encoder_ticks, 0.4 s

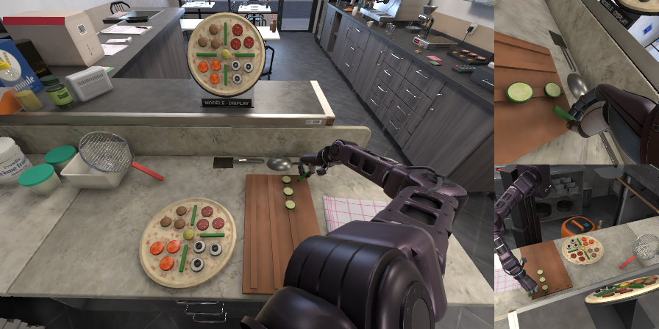R joints -42 66 30 70 97 -37 -33, 303 -615 45, 0 -1 -100, 98 -20 0, 6, tips 12 30 104, 19 48 105, 5 49 105, -8 34 52, -17 33 47. Torso joints 855. Base. Head -48 44. Camera 104 -66 630, 48 -53 -70, -75 -67 0
1570,2797,2391,2848,3155,1627,1675,6,12,30,104,19,48,105,5,49,105,-8,34,52,-17,33,47,855,0,0,2048,1498,2553

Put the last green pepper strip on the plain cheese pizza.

1500,2808,2448,2908,3126,1631,1744,0,14,42,100,18,41,103,5,44,103,-8,34,49,-17,33,45,855,0,0,2048,1499,2553
